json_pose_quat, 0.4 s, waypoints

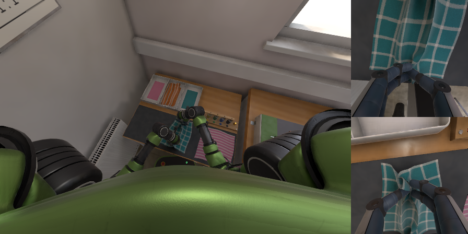R 409 -74 48, -1 0 -100, -39 -92 1, 0, tips 0 -8 143, 12 8 145, -12 9 145. L 261 3 47, 0 1 -100, -39 -92 -1, 0, tips 0 4 142, 12 -3 144, -12 -5 145. Base. Head -3 66. Camera 91 -3 877, 41 -2 -91, -5 -100 0
{"right": {"position": [0.409, -0.074, 0.048], "rotation": [0.002, 0.980, -0.199, -0.002], "gripper": 0.000, "thumb": [0.000, -0.008, 0.143], "index": [0.012, 0.008, 0.145], "middle": [-0.012, 0.009, 0.145]}, "left": {"position": [0.261, 0.003, 0.047], "rotation": [0.003, -0.980, 0.199, -0.001], "gripper": 0.000, "thumb": [0.000, 0.004, 0.142], "index": [0.012, -0.003, 0.144], "middle": [-0.012, -0.005, 0.145]}, "base": [0.000, 0.000, 0.000], "head": [-0.054, 1.152]}

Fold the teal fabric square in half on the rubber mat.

{"right": {"position": [0.409, -0.074, 0.049], "thumb": [0.000, -0.001, 0.140], "index": [0.012, 0.003, 0.143], "middle": [-0.012, 0.003, 0.143]}, "left": {"position": [0.262, 0.004, 0.048], "rotation": [0.001, -0.980, 0.199, -0.001], "thumb": [0.000, -0.001, 0.140], "index": [0.012, 0.002, 0.142], "middle": [-0.012, 0.001, 0.142]}, "head": [-0.055, 1.150]}
